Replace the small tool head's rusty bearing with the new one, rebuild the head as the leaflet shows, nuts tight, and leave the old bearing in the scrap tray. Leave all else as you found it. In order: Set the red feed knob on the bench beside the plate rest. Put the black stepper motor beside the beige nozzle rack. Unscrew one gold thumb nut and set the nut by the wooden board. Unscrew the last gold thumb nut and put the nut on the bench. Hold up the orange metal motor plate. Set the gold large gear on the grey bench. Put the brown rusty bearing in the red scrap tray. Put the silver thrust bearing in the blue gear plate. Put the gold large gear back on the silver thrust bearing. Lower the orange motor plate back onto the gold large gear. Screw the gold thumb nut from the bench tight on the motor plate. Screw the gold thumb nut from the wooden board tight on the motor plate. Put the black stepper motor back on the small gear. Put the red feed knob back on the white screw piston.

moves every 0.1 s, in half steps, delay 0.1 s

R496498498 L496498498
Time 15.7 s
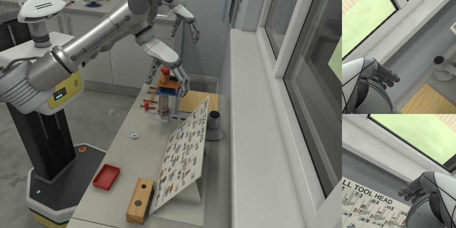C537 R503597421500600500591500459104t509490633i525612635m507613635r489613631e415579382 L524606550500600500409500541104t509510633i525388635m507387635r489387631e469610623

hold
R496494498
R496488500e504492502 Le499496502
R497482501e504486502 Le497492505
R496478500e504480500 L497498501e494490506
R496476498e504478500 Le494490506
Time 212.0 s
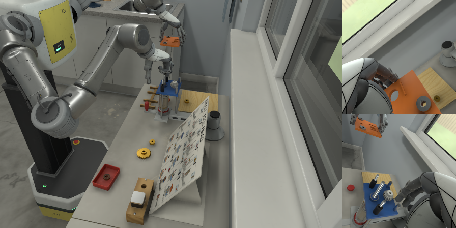C537 R494618468500600510577494564073t511507634i525596636m507595635r489544572e422612394 L509615559500600500402500520091t510502634i525394636m507395636r489394632e449532641

R468564420496500500500t500501500m500499500r500500499e423530466 Lt498477501
R471582435495500502500t500501500i500500499m500499500 Lt498477501
R478594452495502502500t500499500i500498500m500501500r500500501 Lt498477501
R482602466496502500500t500499500 Lt498477501
R482606474 Lt498477501
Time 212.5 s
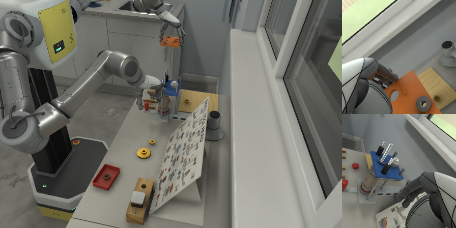C537 R487638450500600506577496563069t512509634i525595635m507593635r489544571e402620385 L509615559500600500402500520091t510502634i525394636m507395636r489394632e449532641

R483606477496502498500 Lt498477501
R483606477496502498500 Lt498477501
R483604480496500498500 Lt498477501
R486600484496500498500 Lt498477501
R489592487496502498500 Lt498477501r500503500
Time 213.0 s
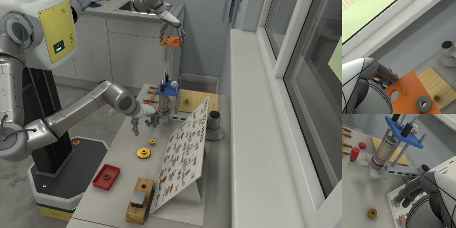C537 R483666444501600504578497563069t512508634i525593636m507594635r489544571e388631386 L509615559500600500402500520091t510502634i525394636m507395636r489394632e450532641

R491586491496502500500 Lt498477501
R495576497 Lt498477501
R496558498496500498500 Lt498478501r500504501
R498538499 Lt498478501r500505501
R497518501 Lt498478501
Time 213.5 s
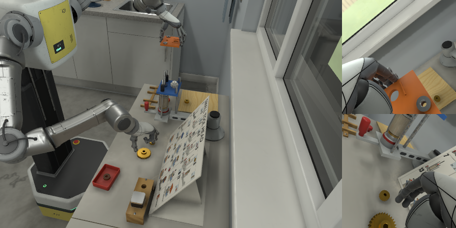C537 R482685442501600501578498562069t512508634i525593636m507594635r489544571e382639390 L509616559500600500402500520091t510502634i525393636m507395636r489394632e450532641

Lt498477501r500504500
Lt498477501
Lt498477501
Lt498477501r500505501
Lt498477501
R499496502 Lt498477501
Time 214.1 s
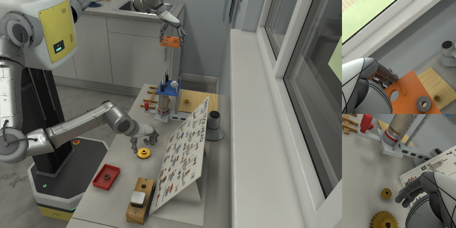C537 R482687443502600501578498562069t512508634i525593636m507594635r489544571e382641391 L509616559500600500402500520091t510502634i525393636m507395636r489394631e450532641

Lt498477501r500504501
Lt498477501
Lt498477501
Lt498477501
Lt498477501r500503500
R498508499 Lt498477501
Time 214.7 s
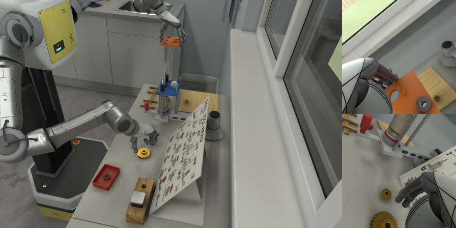C537 R482687443502600501578498562069t512508634i525593636m507594635r489544571e382641391 L509616559500600500402500520091t510502634i525393636m507395636r489394632e450532641

R498522499 Lt498478501
R497532501e496520516 Lt498478501r500504501
R497536501 Lt498478501
R497534501 Lt498478501
R497526501 Lt498478501
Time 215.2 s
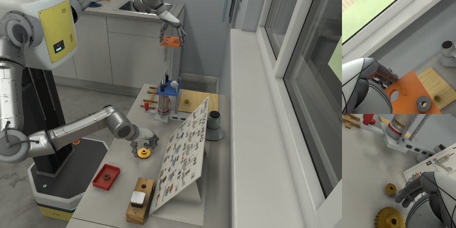C537 R482694443501600501578498562069t512508634i525593636m507594635r489544571e381644394 L509615559500600500402500520091t510502634i525393636m507395636r489394632e450532641

R497514501 Lt498478501r500503500
Lt498477501
Lt498478501
Rm500499500 Lt498478501r500504501
R500500500t501504500i500497500m500495500 Lt498478501
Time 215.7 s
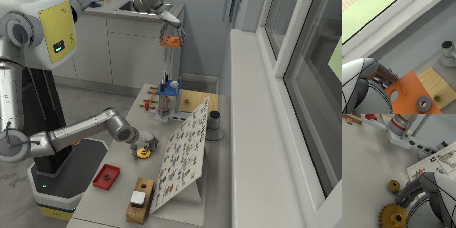C537 R482697443501600501578498562069t512508634i525593636m507594635r489544571e380645395 L509616559500600500402500520091t510502634i525393636m507395636r489394631e450532641

Ri500496500 Lt498478501
Rm500495500 Lt498478501
Rt501504500i500496500m500495500 Lt498478501r500503500
Rt501504500i500496500m500495500 Lt498478501
Rt501505500i500496500m500495500 Lt498478501
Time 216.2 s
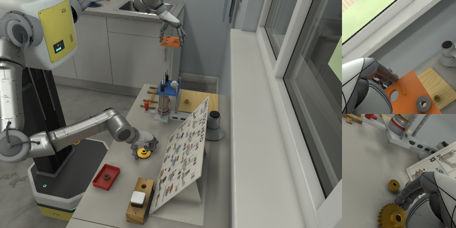C537 R482697443501600501578498562061t512511634i525588636m507586635r489544571e381645395 L509616559500600500402500520091t510502634i525393636m507395636r489394632e450532641

Rt501505500i500495500m500495500 Lt498478501r500504501
Rt501505500i500495500m500500499 Lt498478501
Rt501505500i500495500m500501500 Lt498478501
Rt500503500i500499500m500498500 Lt498478501
Rt501510499i500495499m500493499r500500498 Lt498478501r500503500
Rt501518498i499491498m500490498r500500497 Lt498478501
Rt501522497i499490498m500490497r500500497 Lt498478501
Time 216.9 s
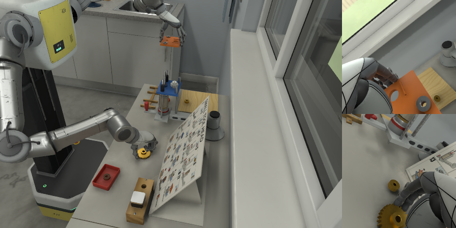C537 R482697443501600501578498562053t513514634i526583636m507583636r489544571e381645395 L509616559500600500402500520091t510502634i525393636m507395636r489394632e450532641

R497498501t502523496i499489498m500490497r500500497 Lt498478501r500504501
Rt502523497r500500497 Lt498478501
Rt501522497r500500497 Lt498478501
Rt501522497m499490498r500500497 Lt498478501r500503500
Rt501522497r500501497 Lt498478501
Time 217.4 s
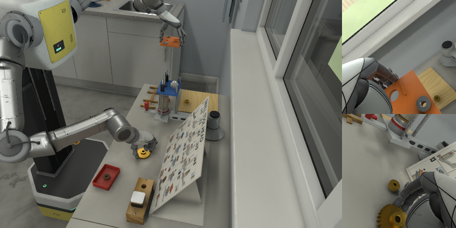C537 R482697443501600501578499562051t513515634i526582635m507581635r489544566e381645395 L509616559500600500402500520091t510502634i525393636m507395636r489394632e450532641

Rt501522497r500501497 Lt498478501
R497484501t501522497 Lt498478501r500504501
R497462501t501522496r500501498 Lt498478501
R500432500t501522496 Lt498478501
R502408501t501522496r500501499 Lt498478501
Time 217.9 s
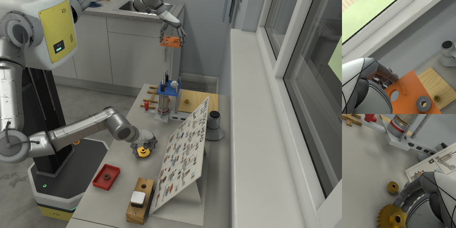C537 R482694443501600501578498562051t513515634i526582635m506581635r489545562e381644394 L509616559500600500402500520091t510502634i525393636m507395636r489394632e450532641

R503394506t501522496r500501499 Lt498478501r500503500
R507392513t501522496m500490497 Lt498478501
R508390518t501522496 Lt498478501
R512390520500498500500t501522496 Lt498478501r500504501
R511390522t501522496 Lt498478501
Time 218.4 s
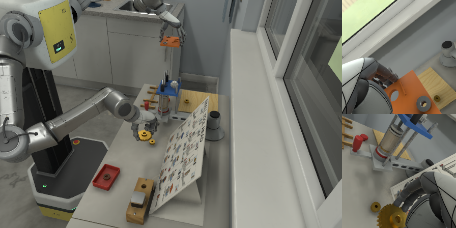C537 R483668445502600501578498562051t513515634i526582635m507581635r489546560e387634388 L509616559500600500402500520091t510502634i525393636m507395636r489394631e450532641

R511390522t501522496 Lt498478501
R511390522t501522497 Lt498478501
R511390522502498501500t501522497 Lt498478501r500503500
R513392527t501522496e562456506 Lt498478501
R513396534t501522496 Lt498478501
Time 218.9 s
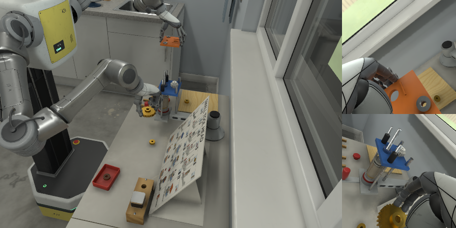C537 R487641450502600501578498563051t513515634i526582635m507581635r489546560e400622385 L509616559500600500402500520091t510502634i525393636m507395636r489394632e450532641

R518408551t501522496 Lt498478501r500504500
R523420567500498500500t501522497 Lt498478501
R527438582t501522497 Lt498478501r500505501
R527456594t501522496 Lt498478501
R528474601t501522496 Lt498478501
